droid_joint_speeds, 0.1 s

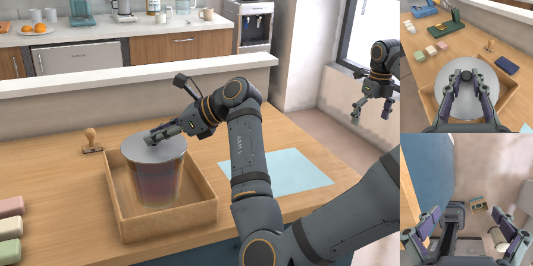R joints 52 0 57 0 -109 0, 641 -216 955, 0 0 -100, 0 -100 0, 106. L joints 14 40 114 -6 -91 53, 558 496 1081, 52 67 -53, 79 -62 0, 24. Torso joints 744. Camera -190 655 1503, 83 -30 -48, -34 -94 0

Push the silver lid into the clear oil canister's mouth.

[0.00, 0.00, 0.00, 0.00, 0.00, 0.00, 0.00, -0.03, 0.02, 0.00, 0.01, 0.02, 0.02, 1.00, 0.000]
